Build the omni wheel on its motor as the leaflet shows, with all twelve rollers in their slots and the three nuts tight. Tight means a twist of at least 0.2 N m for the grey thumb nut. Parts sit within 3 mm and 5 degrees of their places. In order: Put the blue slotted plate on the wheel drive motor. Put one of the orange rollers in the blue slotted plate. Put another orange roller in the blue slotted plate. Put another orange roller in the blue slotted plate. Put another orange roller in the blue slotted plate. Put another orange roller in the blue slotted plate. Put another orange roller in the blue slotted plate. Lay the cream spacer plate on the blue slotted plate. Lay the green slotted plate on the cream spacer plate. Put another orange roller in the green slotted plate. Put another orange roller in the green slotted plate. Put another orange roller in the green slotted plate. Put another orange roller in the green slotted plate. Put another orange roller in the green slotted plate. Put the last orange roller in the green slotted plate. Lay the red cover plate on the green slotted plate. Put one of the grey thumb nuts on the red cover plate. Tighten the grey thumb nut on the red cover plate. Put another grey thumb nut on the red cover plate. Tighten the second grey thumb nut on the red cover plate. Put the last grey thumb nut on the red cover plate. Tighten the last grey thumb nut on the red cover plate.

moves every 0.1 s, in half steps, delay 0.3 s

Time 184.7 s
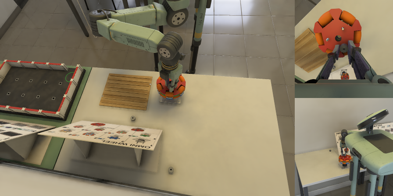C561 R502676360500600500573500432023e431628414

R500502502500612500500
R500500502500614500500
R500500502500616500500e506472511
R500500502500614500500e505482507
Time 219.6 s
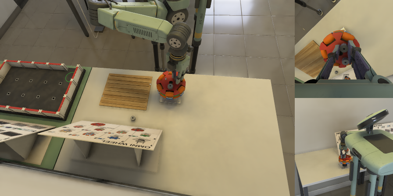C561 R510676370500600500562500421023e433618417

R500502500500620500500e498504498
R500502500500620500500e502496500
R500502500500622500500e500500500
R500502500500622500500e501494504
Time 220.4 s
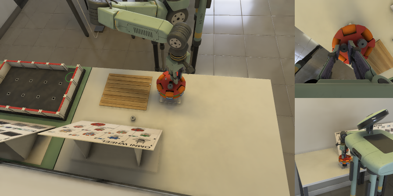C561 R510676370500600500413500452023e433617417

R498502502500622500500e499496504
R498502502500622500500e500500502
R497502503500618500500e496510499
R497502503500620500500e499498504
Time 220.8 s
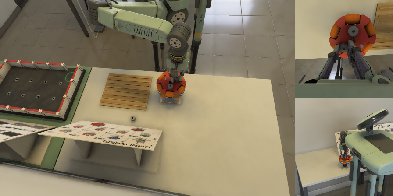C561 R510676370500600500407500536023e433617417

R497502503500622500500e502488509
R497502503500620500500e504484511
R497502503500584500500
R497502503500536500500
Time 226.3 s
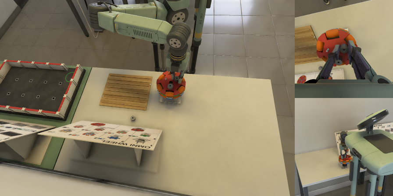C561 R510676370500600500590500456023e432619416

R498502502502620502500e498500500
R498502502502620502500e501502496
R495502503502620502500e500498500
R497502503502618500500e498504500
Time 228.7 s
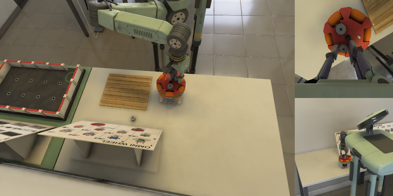C561 R510676370500600500431499573032e433618416

R483460486
R465464474500500500508
R438484456
R414510443
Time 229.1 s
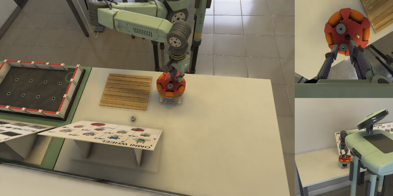C561 R510673370500600500431500573032e433617417

R398534433500498500500e478548518
R396546431500494500500
R394554433500478500500
R398554440498460502500
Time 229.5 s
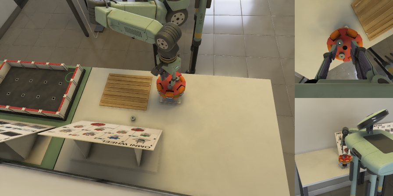C561 R498670361500600500431500573040e431619421

R400558440498446502500
R405560439498440502500
R414558445498440502500
R424554455498442502500
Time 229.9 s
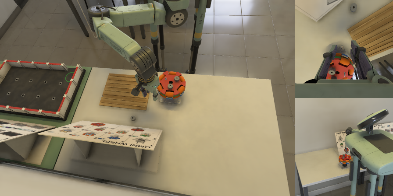C561 R477680348501600501421500562040e427630422

R445552468498454502500
R468552477498470502500
R486540487498484502500
R495526493
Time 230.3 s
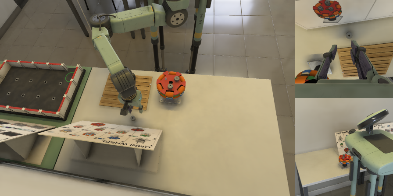C561 R458691337501600501403501525040e426640421

R498512498
hold
hold
hold
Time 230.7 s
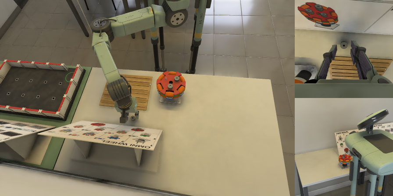C561 R454700334500600500401500510040e426644419

R502510500
R502520500
R502526500
R500522500
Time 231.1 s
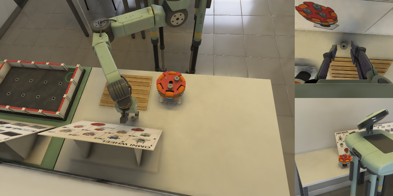C561 R454700334500600500401500511040e426644420

R500514500
R500506500500500500460
hold
hold
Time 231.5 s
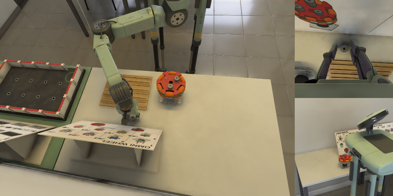C561 R454705334500600500401500510040e426646420

hold
hold
hold
hold
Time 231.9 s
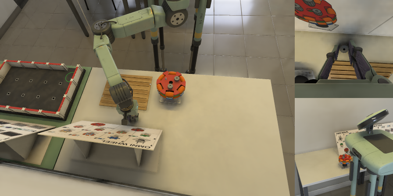C561 R454705334500600500401500510024e426647420

hold
R500498500
R500486502
R501468504500496500500
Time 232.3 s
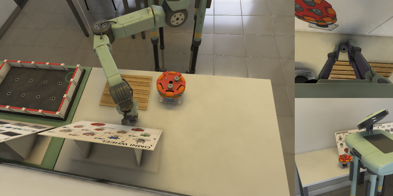C561 R454705334500600500401500510023e426647420

R515442515500476500500
R533424527500450500500
R549424541502426500500e497474516
R559434549502408500500
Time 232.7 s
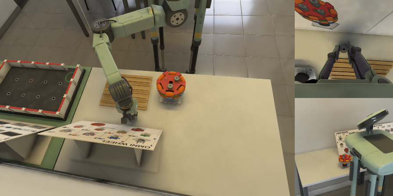C561 R454701334500600500400500508023e426645420

R564446554502402500500e501466515
R566454555502402498500e503454517
R570458558502400498500
R568460557502400498500e503462515
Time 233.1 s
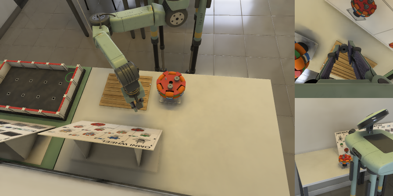C561 R465686343499600499411499455023e426639423

R565464559502398498500e503466513
R563464558502400498500e502474511
R558466555502400498500e504474509
R557470551502400498500e502486500
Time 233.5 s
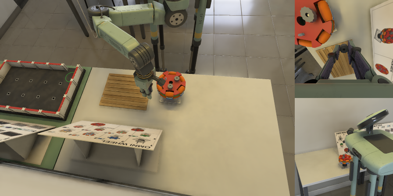C561 R478678355499600500462499408023e426631427

R552476546502404498500e503492495
R549482541502408498500e503486497
R537494530502434500500e503488495
R526504522500458500500e502500492
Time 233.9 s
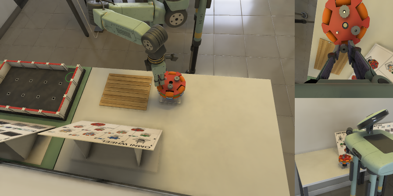C561 R491671366499600500532500405023e427626428

R514514511500482498500
R505516505
R502512500
hold
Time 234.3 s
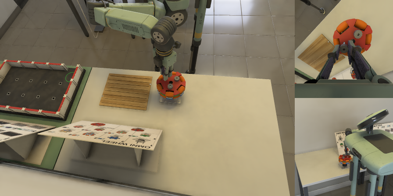C561 R497670372499600500568500427023e428624427

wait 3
R500502500
R502504500
R502506500
R500508500
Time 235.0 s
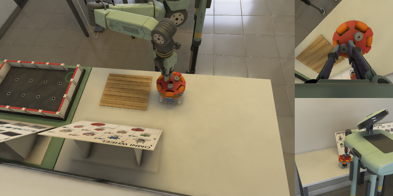C561 R498672372500600500568500427023e427626427

R498510500
R498510500
R500500500
hold
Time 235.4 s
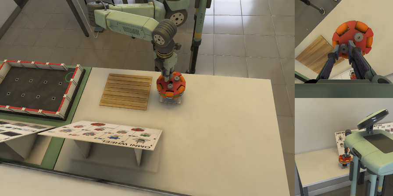C561 R498673372500600500568500427023e427626426

hold
hold
hold
hold
